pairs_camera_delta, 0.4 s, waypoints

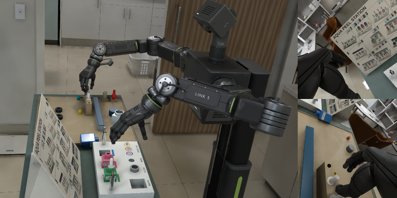R -303 -52 1839, -11 92 39, -46 30 -84, 36, tips 13 15 104, 20 64 105, 6 64 106, -8 34 55, -18 34 49. L -60 116 1107, -11 91 39, 97 1 25, 81, tips 13 10 103, 18 -89 104, 3 -90 105, -11 -90 102, -24 -88 86. Base. Camera 836, 11 -91 -39

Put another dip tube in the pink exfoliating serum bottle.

R: position x=+1 y=+32 z=+10 rotation rx=+0.4 ry=+0.0 rz=+0.2 grip=+1 thumb thumb_x=+0 thumb_y=-1 thumb_z=+0 index index_x=+0 index_y=-1 index_z=+0 middle middle_x=+0 middle_y=-1 middle_z=+0 ring ring_x=+0 ring_y=+0 ring_z=+0 little little_x=+0 little_y=+0 little_z=+0 | L: position x=+0 y=+0 z=+0 rotation rx=+0.1 ry=+0.0 rz=+0.0 | base forward=+0 left=+0 turn_left=+0.0
